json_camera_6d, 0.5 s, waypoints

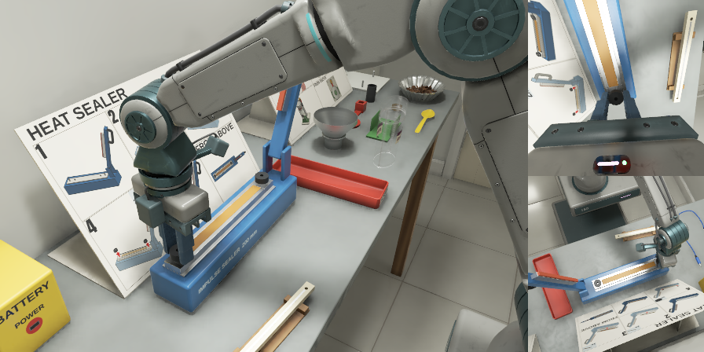R -129 110 644, 0 83 56, 76 36 -54, 26. Camera 544, 0 -83 -55
{"arm": {"position": [-0.129, 0.110, 0.644], "rotation": [0.649, -0.423, 0.632, 0.761, 0.362, -0.538], "gripper": 0.026}}

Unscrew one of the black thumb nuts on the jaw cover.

{"arm": {"position": [-0.129, 0.111, 0.642], "rotation": [-0.431, -0.502, 0.749, 0.902, -0.237, 0.360], "gripper": 0.016}}
